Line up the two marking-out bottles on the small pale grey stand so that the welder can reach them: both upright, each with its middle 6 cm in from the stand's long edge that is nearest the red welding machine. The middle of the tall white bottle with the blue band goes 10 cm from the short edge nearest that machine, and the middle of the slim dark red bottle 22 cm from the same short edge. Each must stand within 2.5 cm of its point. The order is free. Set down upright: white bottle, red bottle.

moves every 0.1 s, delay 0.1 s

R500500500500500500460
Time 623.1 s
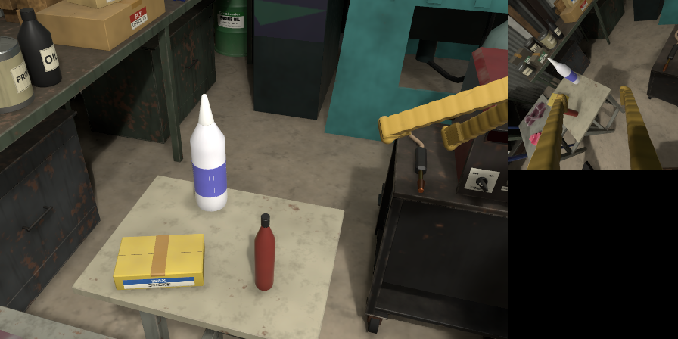C536 R567601409446569549584536541140

R496503497501498499460
R490509492503496498460
R483514488505493497500
R478517483507490496500
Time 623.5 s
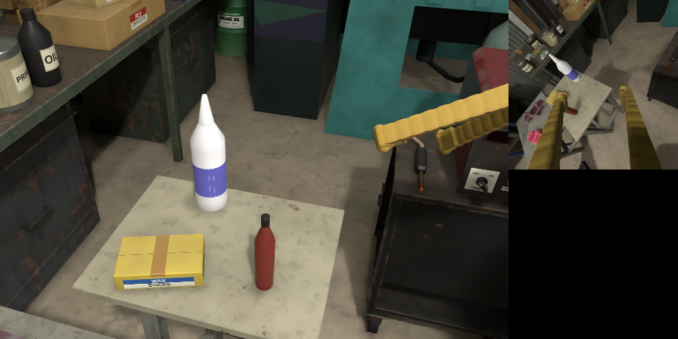C536 R564604407446569549583532546137

R476518480509488496460
R475518480510486496460
R474517480510485497463
R475518480509485498500
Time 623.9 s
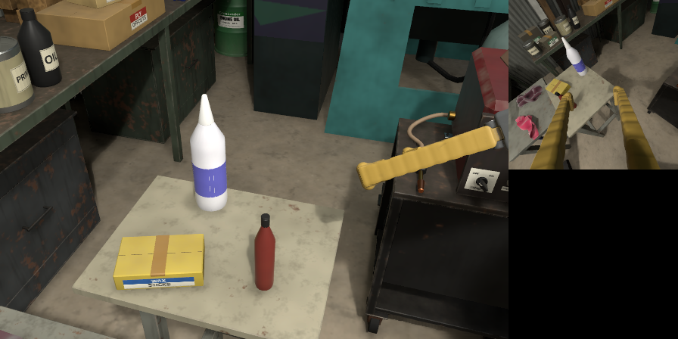C536 R554612401442566548574518565103

R474519480509485499500
R475518482508484500500
R475520482507483500500
R474521482506483500500
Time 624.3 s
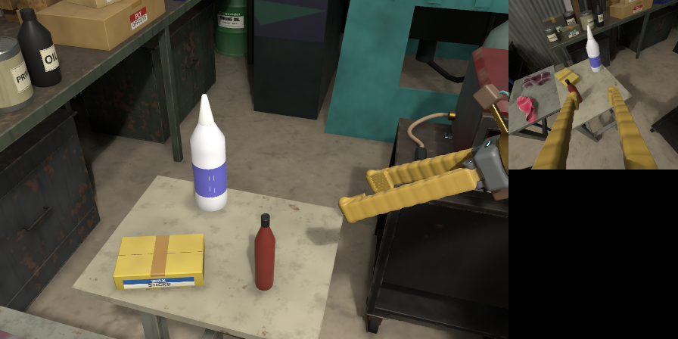C536 R543620393433561542557507582080

R472523482505483501500
R471525483503483501500
R474522487502486501500
R480516493501490501500
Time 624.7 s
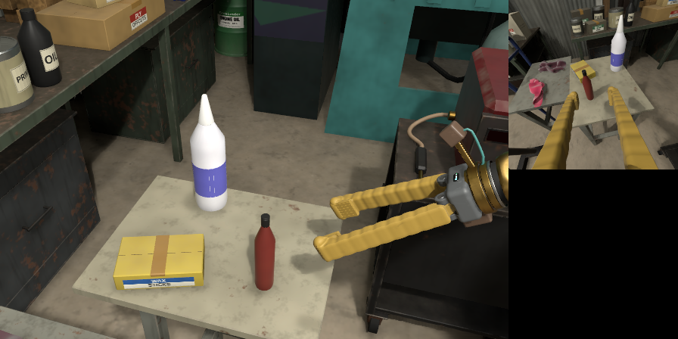C536 R530631385425559529536500593080

R487509498
R495504500499498501500
hold
hold
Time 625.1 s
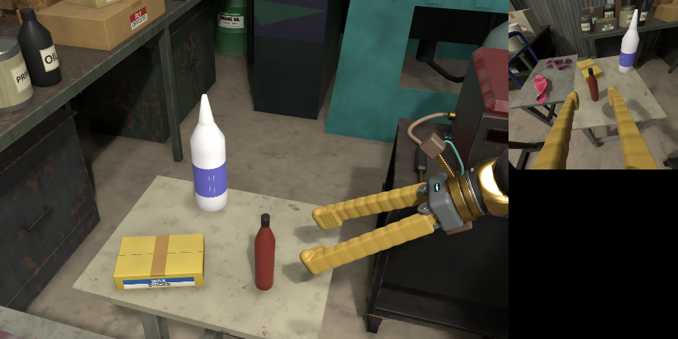C536 R525634384422558524529500596080

hold
R494505502
R486511505
R478516507
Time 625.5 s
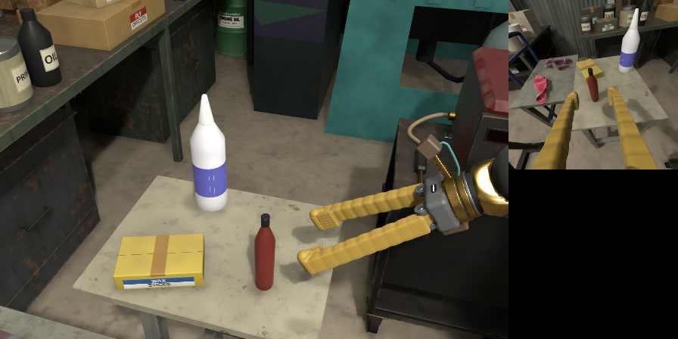C536 R524636385422558524529500596080

R473520508
R471522509
R471521509
R475518507
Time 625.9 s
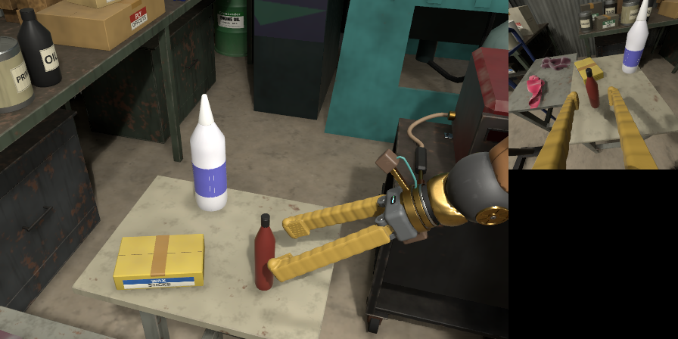C536 R510646389422559523529500596080

R480514505501500500485
R486510504
R490506503
R495504501
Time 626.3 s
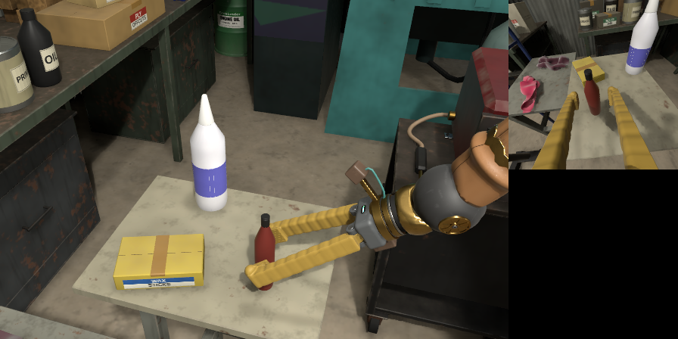C536 R503651391422559524529500596080

hold
hold
R500499500500500500460
R500499500500500500460
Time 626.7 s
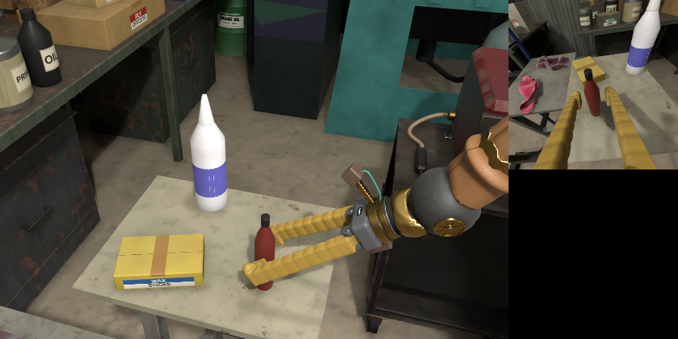C536 R503652391422558524529500596063

R500500500500500500460
hold
hold
R501499500
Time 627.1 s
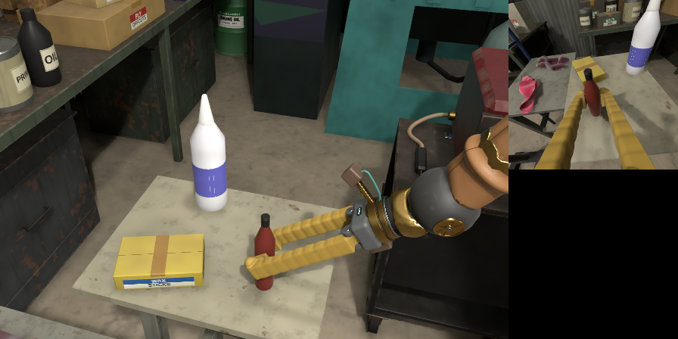C536 R503652391422558524529500596034

hold
hold
hold
hold
R500489500
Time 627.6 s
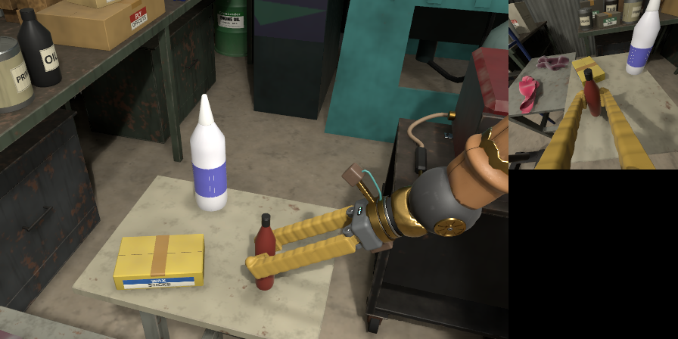C536 R503652391422558524529500596033

R500479500
R500476500
R500479500
R500487500
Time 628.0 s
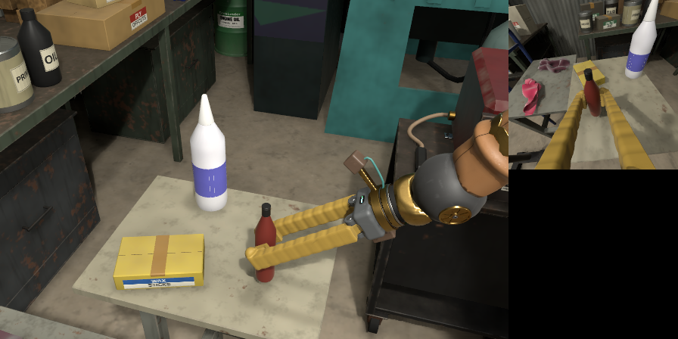C536 R503645391422558524529500596033

hold
R500500500500500501500
R500500500
hold
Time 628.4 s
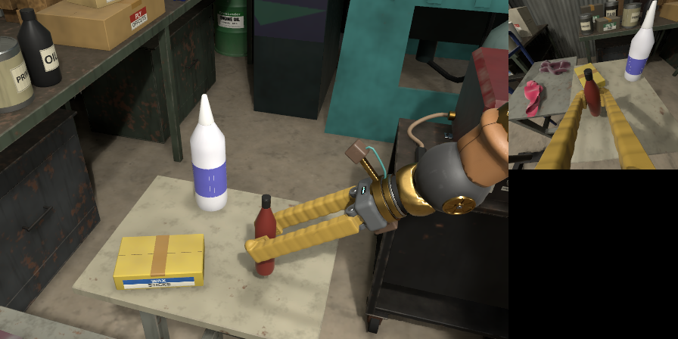C536 R503642391422558524529500596033

R500499502
R498499511
R495500522
R492500536500502500500
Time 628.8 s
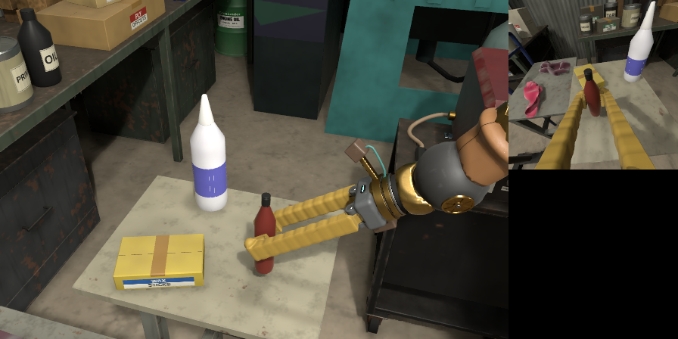C536 R502641393422558524529500596033

R490499547500503500500
R489499553500503500500
R488500554500503500500
R488500554501504501500
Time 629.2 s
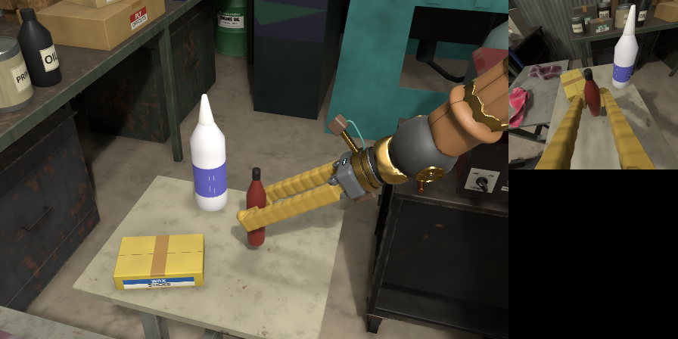C536 R498642413423559525531501595033

R488501554501504501500
R489504552501504501500
R490509546
R494515528501502500500
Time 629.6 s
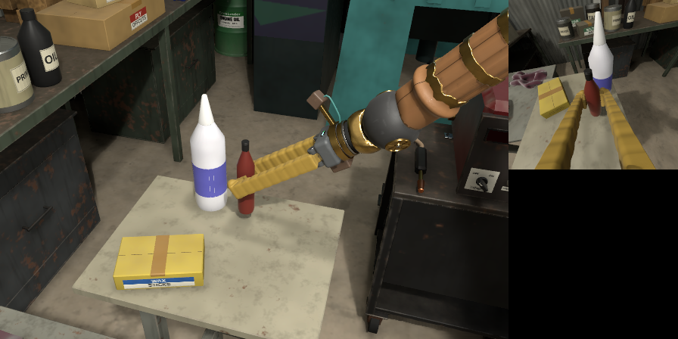C536 R494643437424559528535501594033

R498518510501502500500
R500516502
R500511500
R500506499
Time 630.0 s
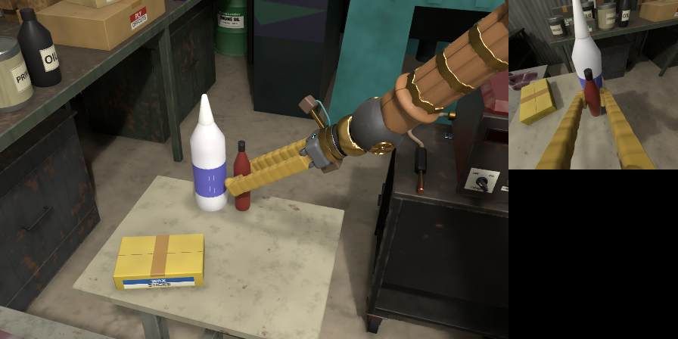C536 R492650444425558530537500593033

hold
hold
R500500500500500500530
hold
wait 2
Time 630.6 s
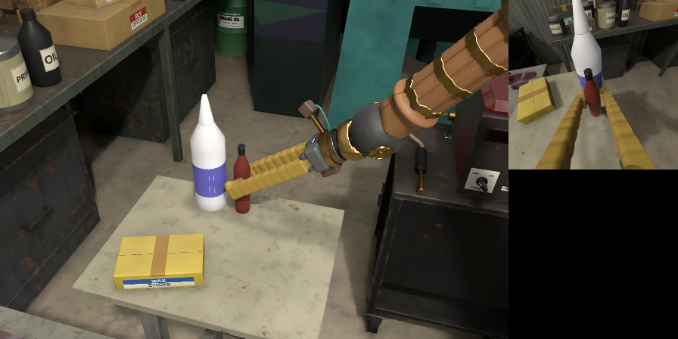C536 R492652444425558531538500593033

hold
hold
hold
hold
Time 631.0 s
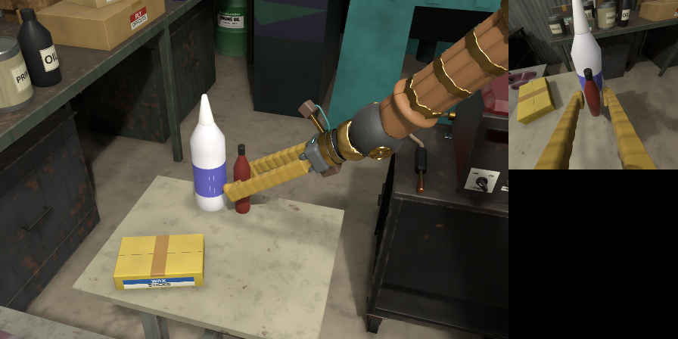C536 R492652444425558531538500593055

hold
hold
R508494496
R518487493
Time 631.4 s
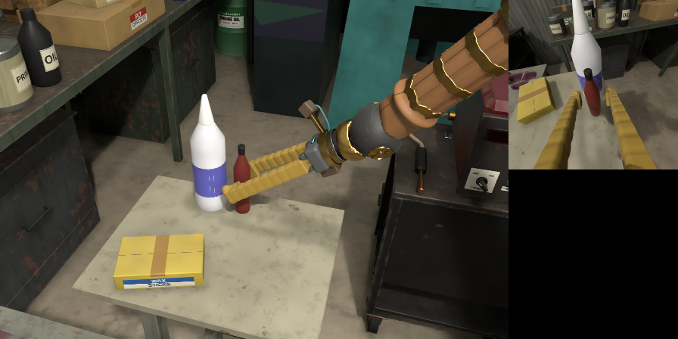C536 R492652444425558531538500593063

R528478490
R533471488499500500540
R528462489499499500540
R517456493500499500540
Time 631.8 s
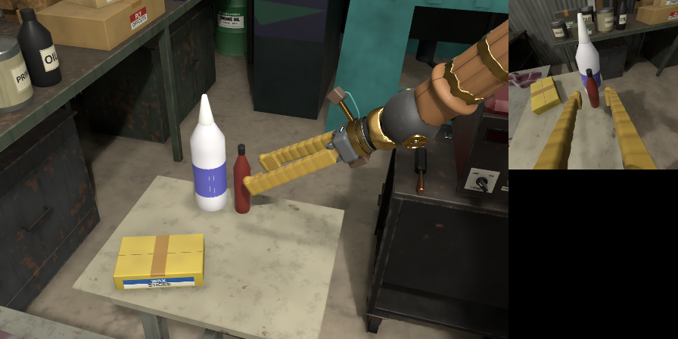C536 R505641439424558531538500593063

R500455500500499500540
R486459506500499500540
R482472508500499500540
R485486506500499500540
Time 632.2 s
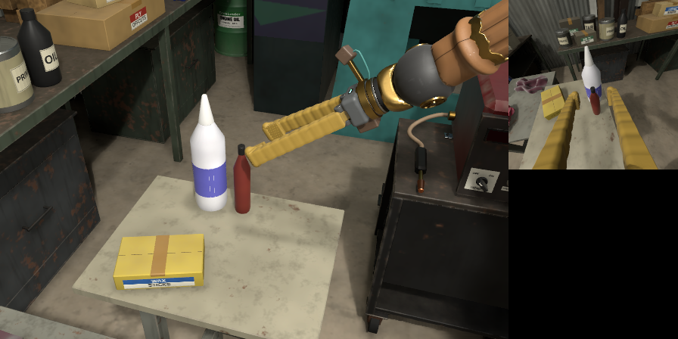C536 R503622440424557530536500593078

R491494503500500501533
R497498501500500501500
hold
hold
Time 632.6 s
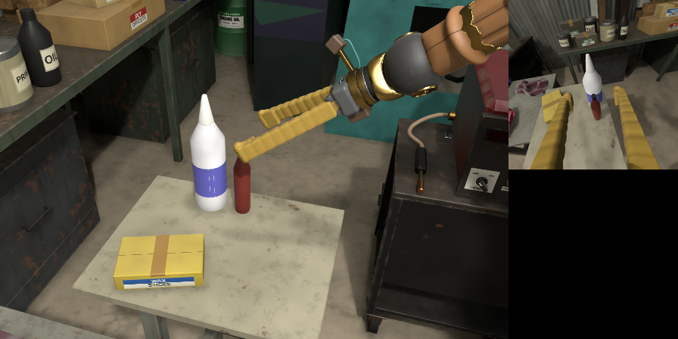C536 R500620441423557529536500593114

hold
hold
R493505503
R483511506
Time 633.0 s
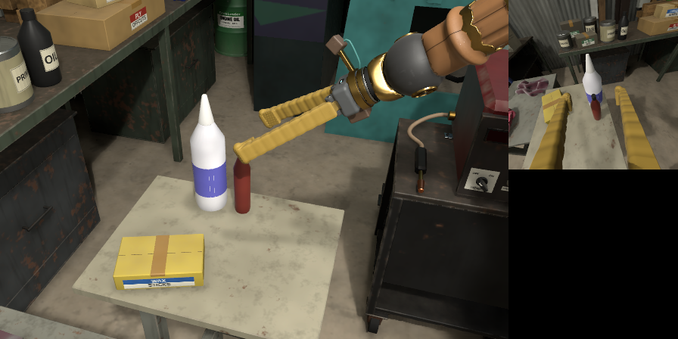C536 R500620441423557529536500593116

R475518508
R469521510
R467524512
R468523512
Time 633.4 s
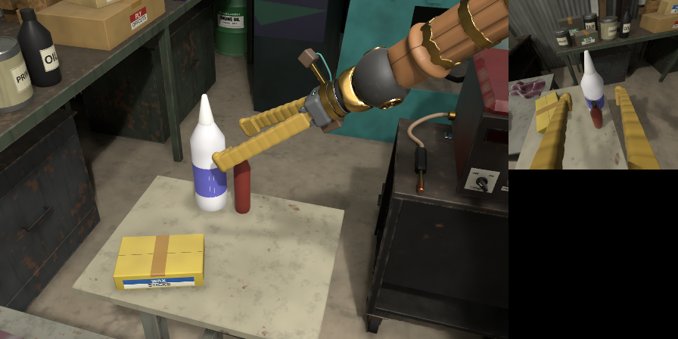C536 R488629445423558529535500593116

R471520510
R476516508501500501485
R483511506
R489508505
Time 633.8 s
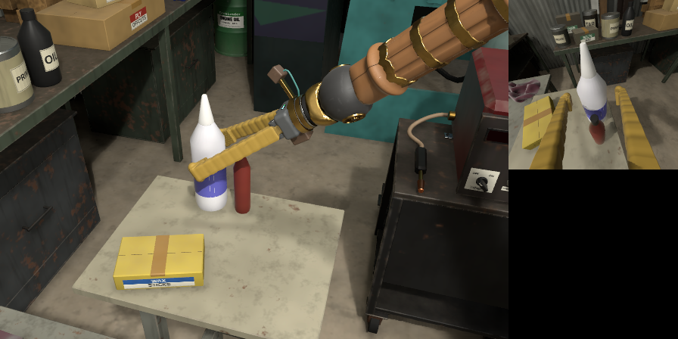C536 R476638450423557529535500594116

R495503503
R498500501
R500499500
R500500500500500500460
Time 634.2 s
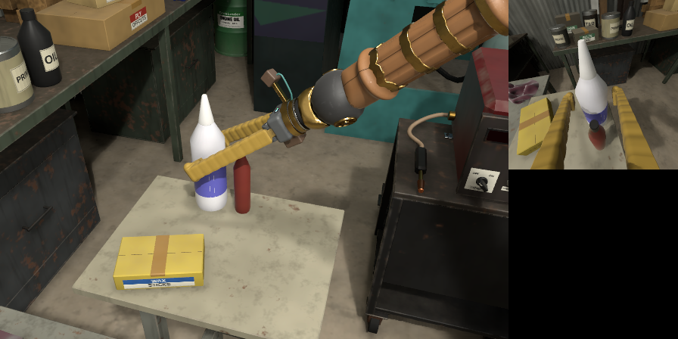C536 R474639451423557529535500594101

R500499500500500500460
R500499500500500500460
hold
hold
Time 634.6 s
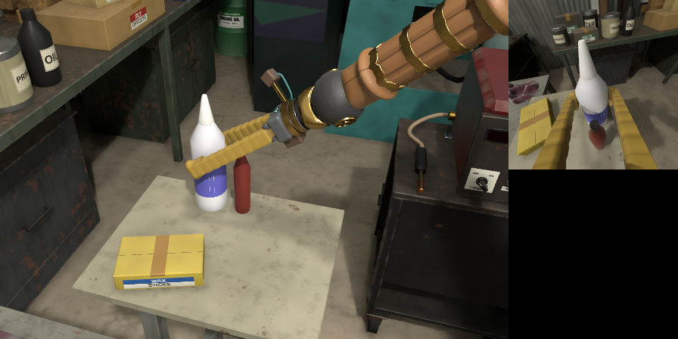C536 R474639451423557529535500594075

hold
hold
hold
hold
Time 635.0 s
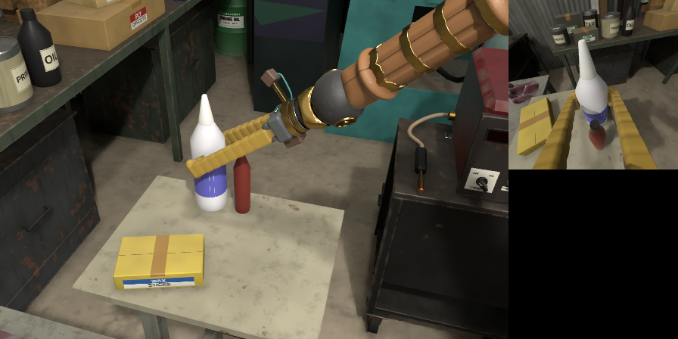C536 R474639451423557529535500594074

hold
R501489500
R501479500
R500475500
R500477500
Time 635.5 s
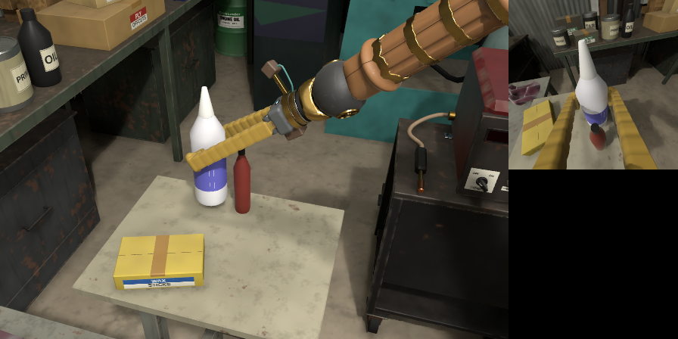C536 R474632451423557529535500593074

R501486500
hold
R500498499
hold
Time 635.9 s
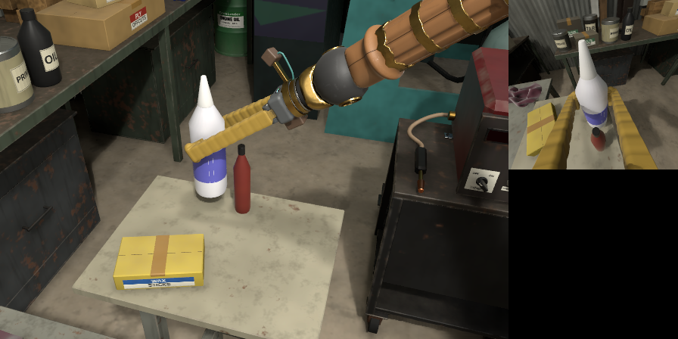C536 R474629451423557529535500594074

hold
hold
R504490505
R508482511
R517481522
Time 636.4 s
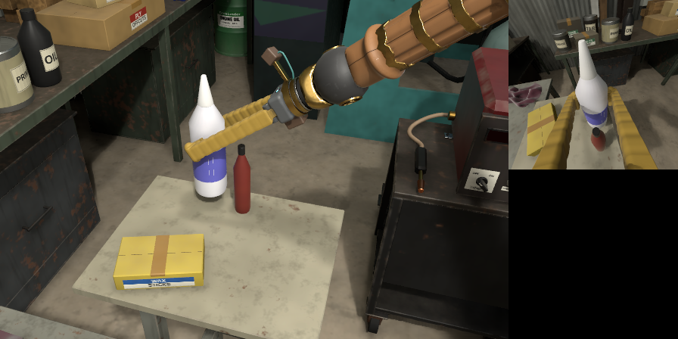C536 R475628452423557529536500593074

R525485534500501500500
R531491540
R533496538500502500500
R540498524
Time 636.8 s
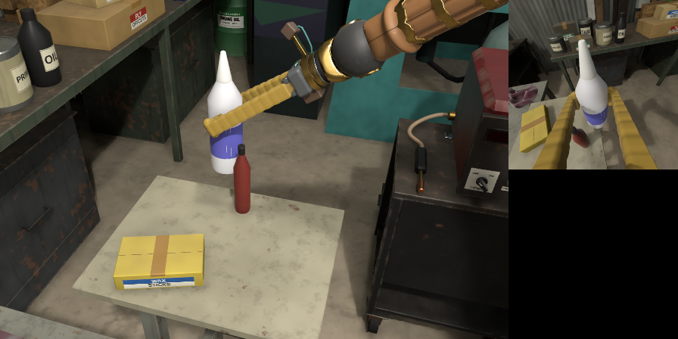C536 R485622465423557529536500593074

R545498505501502500500
R542499482
R535500464500502499500
R529500455
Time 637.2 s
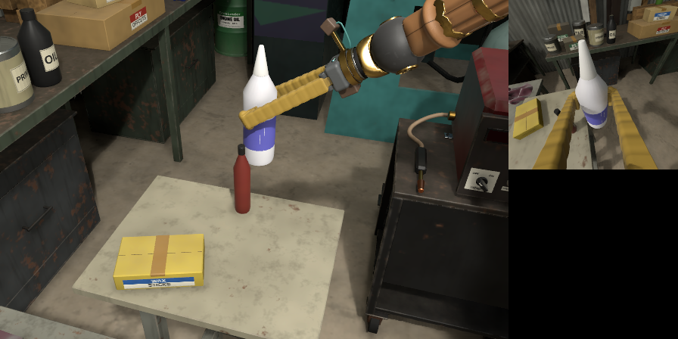C536 R503621468423556532538500592074

R525501451499501499500
R524505450499501499500
R523510453
R518520462499500499500
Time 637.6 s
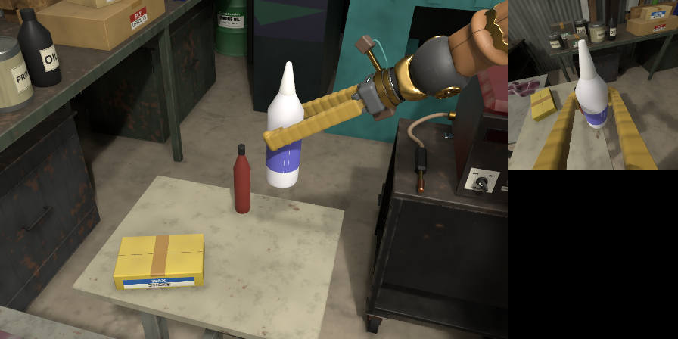C536 R515623447425556534541499591074

R511530473
R505529486
R502523496499500499500
R501516499
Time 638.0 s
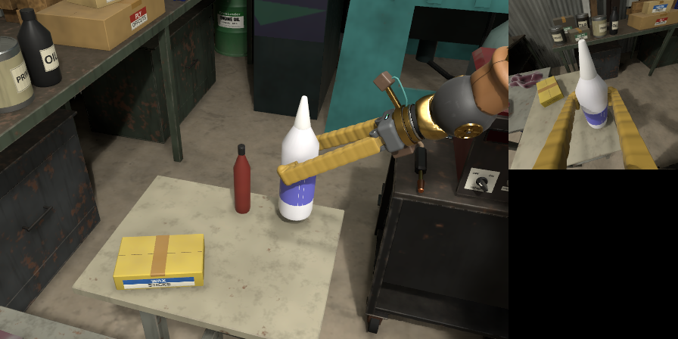C536 R521635435425556534542500591074

R501510500
R501504500
R500501500
hold
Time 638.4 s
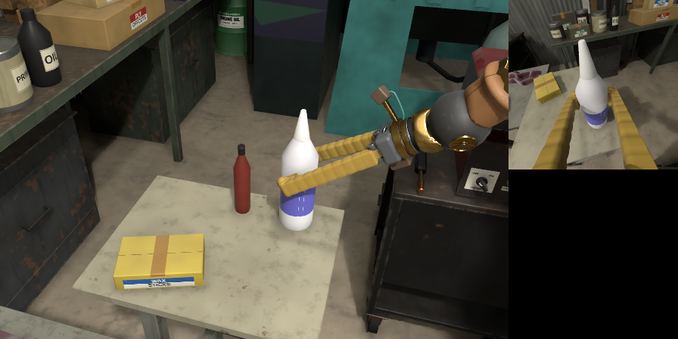C536 R521639435425557534542500591074

hold
R500500500500500500527
hold
hold
hold
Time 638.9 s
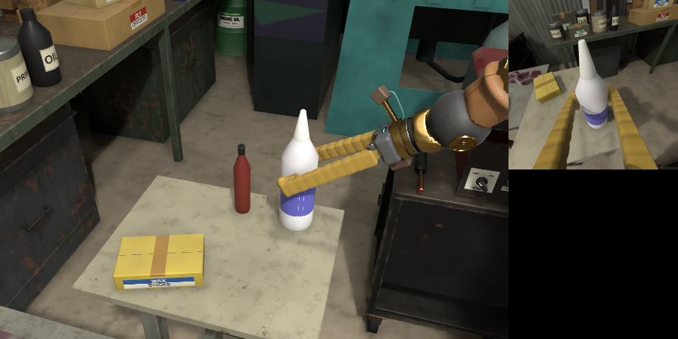C536 R521639435425557534542500591080

hold
hold
hold
hold
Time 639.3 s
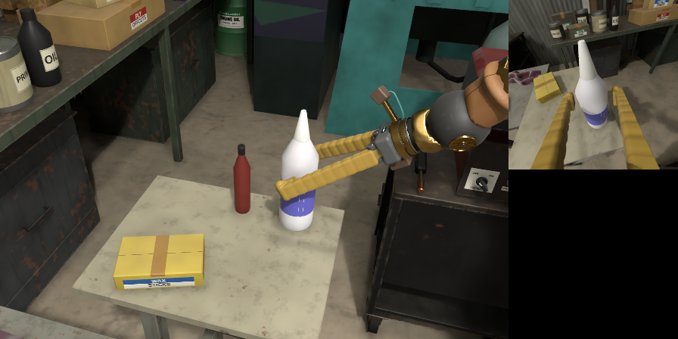C536 R521639435425557534542500591101

R502499499
R508494496
R517487492
R527478488
R535473485
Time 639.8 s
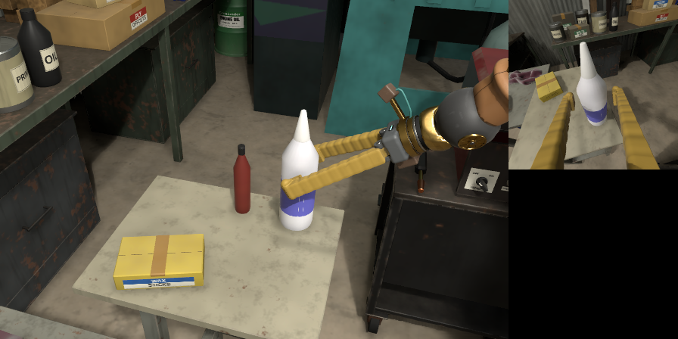C536 R524636434425557534542500591101

R539470483
R541469482
R540470482
R536473484
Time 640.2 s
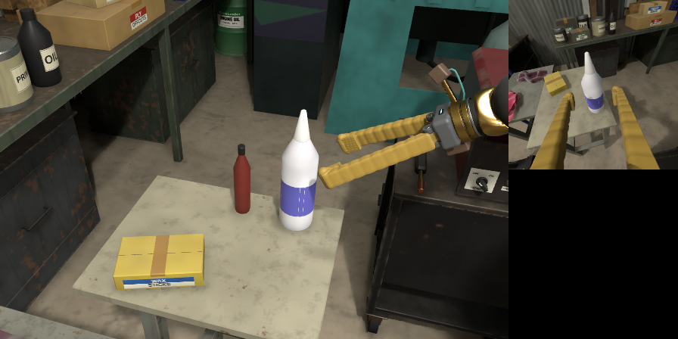C536 R541623426425557535542500591101

R527479488
R518486492
R509493496
hold
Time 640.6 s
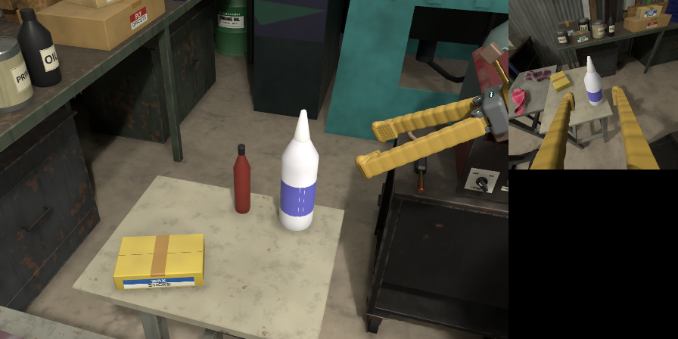C536 R554614420425557534542500591101

hold
hold
hold
hold
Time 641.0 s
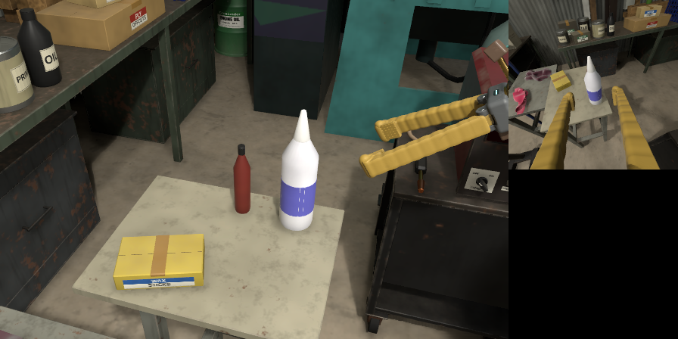C536 R554614420425557534542500591101

hold
hold
hold
hold
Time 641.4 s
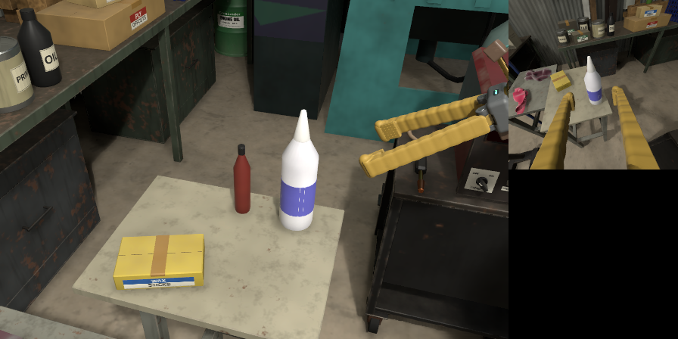C536 R554614420425557534542500591101

hold
hold
hold
hold
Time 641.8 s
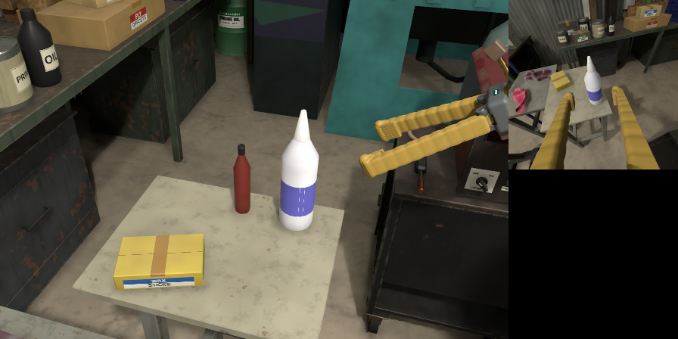C536 R554614420425557534542500591101

done
